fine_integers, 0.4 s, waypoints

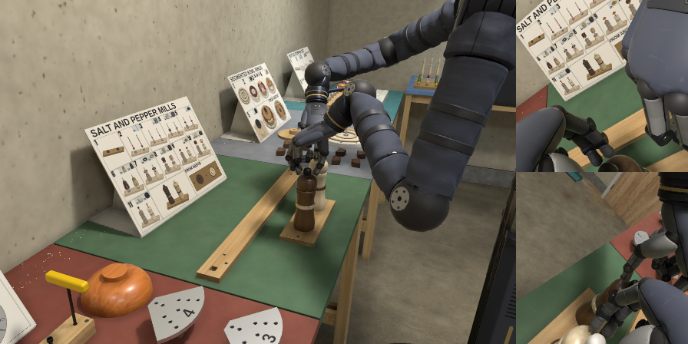R 405 -29 178, 0 1 -100, -33 95 1, 27, tips 15 26 124, 24 68 125, 6 68 125, -10 40 66, -21 39 59. L 399 91 179, 1 -1 -100, -99 -16 0, 26, tips 15 -26 124, 24 -68 125, 6 -67 125, -10 -40 66, -22 -40 59. Base. Camera 120 1014 579, 38 -84 -39, -91 -41 2
40504,-2879,17825,-5190,30955,106,2660,1515,2619,12418,2382,6770,12519,593,6788,12490,-1015,4042,6565,-2122,3850,5929,39858,9133,17925,23888,-20379,137,2620,1524,-2624,12413,2399,-6751,12525,630,-6737,12532,-981,-3991,6643,-2168,-3967,5895,0,0,0

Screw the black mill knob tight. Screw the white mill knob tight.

40477,-2838,17878,-5141,30978,77,1936,1515,3019,12418,2382,6370,12519,593,6388,12490,-1046,4047,6590,-2093,3848,5888,39804,9177,17850,23893,-20428,39,1829,1524,-3024,12413,2399,-6252,12525,630,-6237,12532,-989,-3988,6611,-2068,-3867,5995,-46,1,-6
